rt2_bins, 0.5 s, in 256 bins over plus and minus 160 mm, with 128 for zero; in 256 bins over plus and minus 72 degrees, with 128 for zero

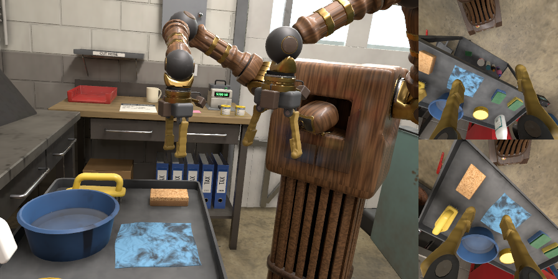R 452 -263 1018, -1 -1 -100, 36 93 -1, 51. L 431 -7 1078, 0 0 -100, 0 100 0, 100. Camera 1073 293 1265, -78 -57 -25, -60 80 8

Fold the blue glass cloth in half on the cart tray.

0 166 185 72 128 128 104 125 128 128 128 128 128 128 0
